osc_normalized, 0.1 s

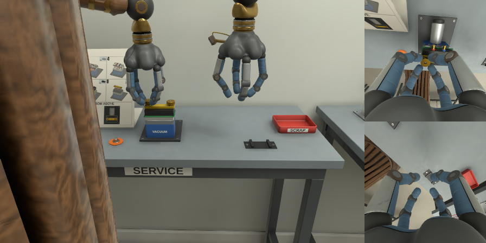R 561 -460 178, 0 0 -100, -6 -100 0, 44, tips 0 -32 179, 32 0 179, 0 32 179, -32 0 179. L 646 -177 141, 0 0 -100, 66 -75 0, 27, tips 0 24 179, 23 -1 179, 0 -23 179, -24 0 179. Base. Camera -231 -221 465, 90 -7 -43, -9 -100 -2

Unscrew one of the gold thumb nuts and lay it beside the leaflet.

[0.000, 0.000, 0.000, 0.000, 0.000, 0.000, 0.55, 0.000, 0.000, 0.000, 0.000, 0.000, 0.000, 0.000, 0.000, 0.000, 0.000, 0.000, 0.000, 0.001, 0.002, 0.003, -0.003, -0.001, -0.107, 0.90, 0.000, -0.022, -0.018, -0.050, 0.003, -0.029, 0.000, 0.051, -0.025, 0.046, 0.000, -0.030, 0.000, 0.000, 0.000]
